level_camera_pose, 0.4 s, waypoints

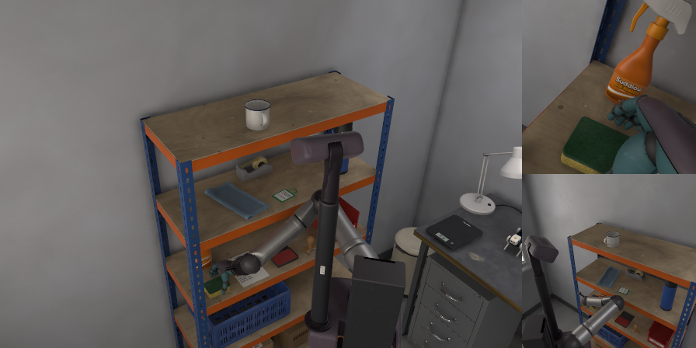R -179 1391 1330, -32 94 -6, -52 -12 84, 83, tips 15 -3 124, 21 96 125, 4 96 125, -12 97 121, -28 97 106. Camera 1429, 0 55 84, 100 0 0
R455848583468594494448488584083t500500500i500500500m500500500r500500500l500500500

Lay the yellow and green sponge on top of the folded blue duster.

R455851583468594494448488585083
